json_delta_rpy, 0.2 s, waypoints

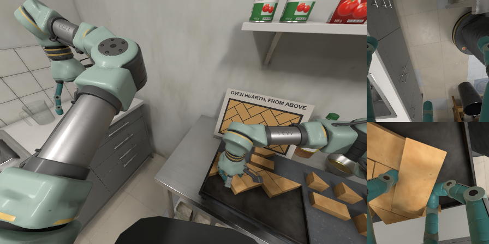R 407 -125 118, 2 -6 -100, -32 94 -7, 35, tips 0 -52 146, 13 8 142, 0 9 145. L 485 434 379, 0 0 -100, 0 -100 0, 142, tips 0 82 147, 71 -41 147, -71 -41 147. Base. Camera 113 12 627, 77 11 -63, 14 -99 0

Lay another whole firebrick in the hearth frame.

{"right": {"position": {"x": 2.7, "y": 4.3, "z": 0.8}, "rotation": {"roll": 0.0, "pitch": 0.1, "yaw": -3.7}, "grip": 0.14, "thumb": {"thumb_x": 0.0, "thumb_y": 11.7, "thumb_z": -1.0}, "index": {"index_x": -1.4, "index_y": -1.0, "index_z": -1.3}, "middle": {"middle_x": 6.1, "middle_y": -12.5, "middle_z": -6.0}}, "left": {"position": {"x": -0.1, "y": -0.1, "z": 0.1}}, "base": {"forward": 0.1, "left": 0.1, "turn_left": 0.0}}
